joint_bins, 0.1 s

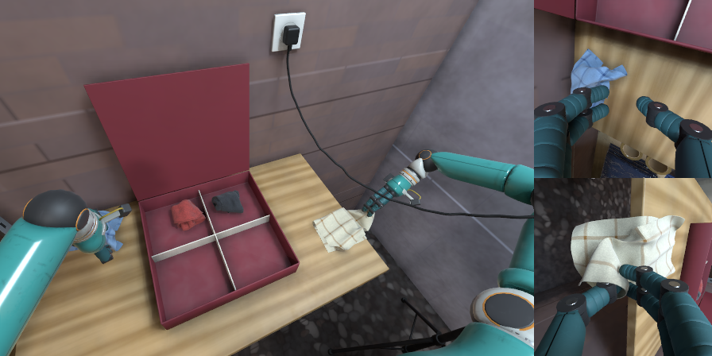R joints 81 104 -76 87 158 -70 -111, 457 -393 761, 1 74 -67, 0 67 74, 0, tips 0 -5 146, 12 4 147, -12 5 147. L joints 122 81 -78 89 88 -77 41, 657 326 887, 37 2 -93, -92 -7 -37, 30, tips 0 24 146, 12 -23 147, -12 -23 147. Torso joints 308. Base. Camera 252 191 1447, 53 -39 -75, -51 -85 8

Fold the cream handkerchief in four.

128 127 128 128 128 129 128 0 128 128 128 128 128 128 128 128 128 129 125 129 135 129 124 136 58 128 128 128 128 129 128 128 129 128 130 128 128 128
